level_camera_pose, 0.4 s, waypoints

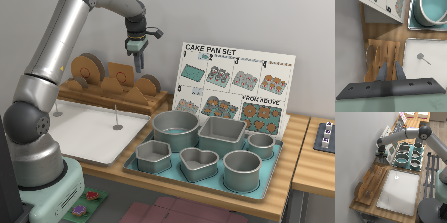R -129 710 1609, 1 100 6, -26 6 -96, 22. Base. Camera 1736, -2 49 87, 100 3 0
R468677652501600506474506404022 B500500500

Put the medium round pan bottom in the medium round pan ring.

R473682672503600505459506409020
